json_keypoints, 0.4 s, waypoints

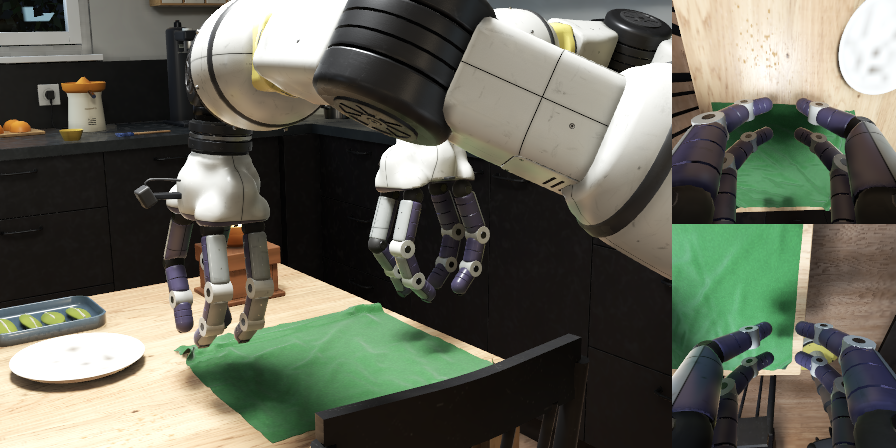R 681 5 857, -8 4 -100, -44 -90 0, 37, tips 29 -31 235, 29 32 235, -29 32 234, -29 -32 235. L 863 320 856, 7 6 -100, 90 -44 3, 38, tips 29 32 235, 29 -32 234, -29 -32 235, -29 32 235. Camera 131 1174 1232, 51 -83 -21, -85 -52 -2
{"right": {"points": [690.2, 0.3, 976.6, 693.0, 30.8, 857.1, 668.0, -20.9, 857.1], "thumb": [29.2, -31.5, 234.6], "index": [29.5, 31.5, 234.8], "middle": [-29.5, 31.9, 234.5], "ring": [-29.5, -31.6, 234.7]}, "left": {"points": [854.7, 312.6, 976.0, 888.7, 306.9, 857.4, 836.8, 332.5, 855.5], "thumb": [29.3, 31.9, 234.7], "index": [29.5, -31.6, 234.4], "middle": [-29.5, -32.3, 235.0], "ring": [-29.5, 31.8, 234.6]}}

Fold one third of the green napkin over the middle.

{"right": {"points": [614.3, 51.1, 977.0, 628.6, 79.3, 857.7, 583.9, 42.8, 857.7], "thumb": [29.2, -31.6, 234.6], "index": [29.5, 31.5, 235.1], "middle": [-29.5, 32.0, 234.9], "ring": [-29.5, -31.4, 235.0]}, "left": {"points": [787.4, 350.0, 976.0, 814.5, 333.7, 856.6, 777.3, 378.8, 856.3], "thumb": [29.3, 32.2, 234.7], "index": [29.5, -32.2, 234.2], "middle": [-29.5, -32.1, 235.0], "ring": [-29.5, 31.7, 234.7]}}
